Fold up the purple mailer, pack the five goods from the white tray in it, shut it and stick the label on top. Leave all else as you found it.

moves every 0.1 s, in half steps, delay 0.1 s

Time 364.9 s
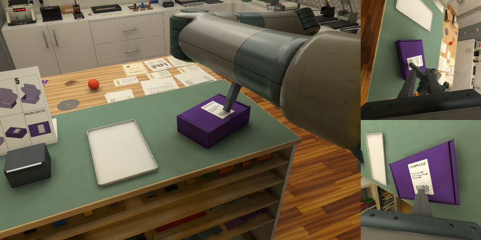C533 R540643478463586466583547530000e647581480 L549601468456576548448435556034e504543395

R500514497
R501490496
R504460496501500499520
R516424501 L499502499
R528396508500500500540
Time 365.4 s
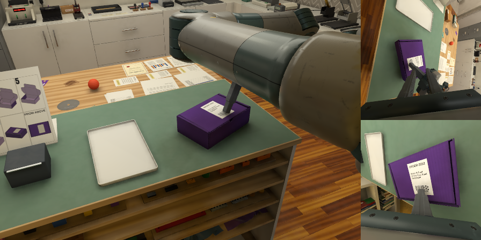C533 R540638478463587466583547530021e648579481 L549602468456576547448436556034e504543395

R548388516
R560394522
R547428518
R526464508
hold
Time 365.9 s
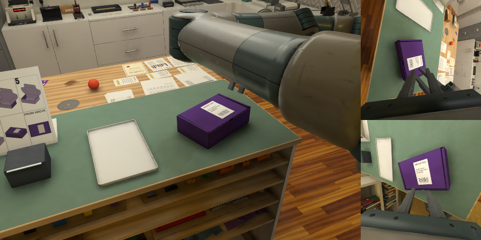C533 R549619482463586466583547530040e657569483 L549601468456576548449435556034e504543395

hold
hold
hold
hold
hold
